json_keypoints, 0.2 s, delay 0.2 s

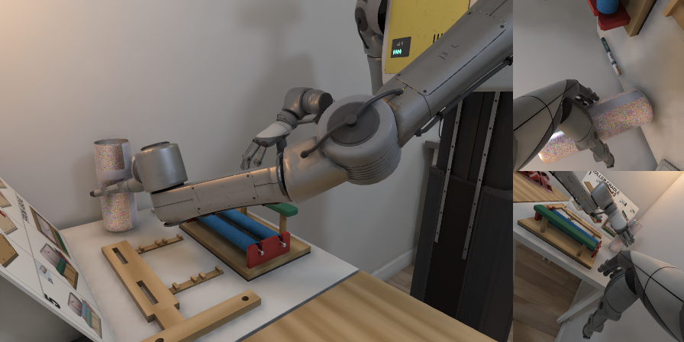R 369 -240 81, 9 3 -100, 94 34 10, 104, tips 9 -10 133, 25 112 135, 7 113 135, -11 113 131. L 752 -152 101, 80 -47 -38, 51 86 0, 104, tips 9 10 133, 25 -113 135, 6 -113 135, -11 -113 132. Base. Camera 635 615 351, -25 -93 -28, -97 26 1
{"right": {"points": [358.4, -244.2, 200.2, 311.4, -261.1, 74.8, 427.0, -218.9, 86.7], "thumb": [8.8, -9.9, 133.1], "index": [24.9, 112.2, 134.9], "middle": [6.5, 112.7, 135.3], "ring": [-11.4, 113.1, 131.3]}, "left": {"points": [656.7, -95.7, 146.7, 783.8, -98.8, 101.4, 720.9, -205.3, 100.9], "thumb": [8.7, 10.1, 133.0], "index": [25.0, -112.5, 134.7], "middle": [6.2, -112.5, 135.1], "ring": [-11.1, -113.0, 131.6]}, "base": [0.0, 0.0, 0.000]}

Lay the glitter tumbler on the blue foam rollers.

{"right": {"points": [358.5, -244.3, 200.2, 311.5, -261.3, 74.8, 427.1, -219.0, 86.7]}, "left": {"points": [656.6, -95.7, 146.7, 780.1, -104.8, 101.3, 724.3, -199.2, 100.9], "thumb": [10.4, 1.4, 134.0], "index": [24.9, -102.9, 135.7], "middle": [6.2, -102.9, 135.0], "ring": [-11.1, -106.0, 131.5]}, "base": [0.2, 0.0, 0.000]}
